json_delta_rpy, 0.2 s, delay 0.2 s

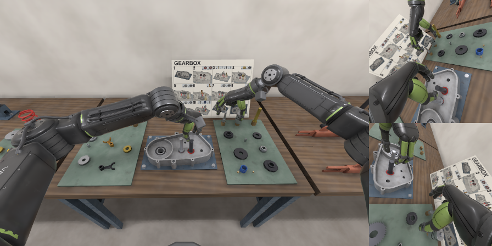R 600 -198 122, 0 0 -100, 49 87 0, 82, tips 15 -2 124, 24 95 126, 6 96 125, -10 40 67, -21 39 60. L 484 -30 121, -2 -2 -100, -77 64 0, 34, tips 15 -22 124, 24 -71 125, 6 -71 125, -10 -40 66, -22 -39 59. Base. Head 0 43. Camera 106 -1 536, 73 0 -68, 0 -100 0

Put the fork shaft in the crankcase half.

{"right": {"position": {"x": 12.3, "y": -0.8, "z": -0.3}, "grip": 0.58, "thumb": {"thumb_x": -0.1, "thumb_y": 4.4, "thumb_z": -0.9}, "index": {"index_x": 0.0, "index_y": -8.1, "index_z": 0.3}, "middle": {"middle_x": 1.0, "middle_y": -8.7, "middle_z": 0.1}, "little": {"little_x": -0.2, "little_y": 0.2, "little_z": 1.3}}, "left": {"position": {"x": 0.0, "y": 30.6, "z": 5.0}, "rotation": {"roll": 0.1, "pitch": -0.5, "yaw": -5.3}}}
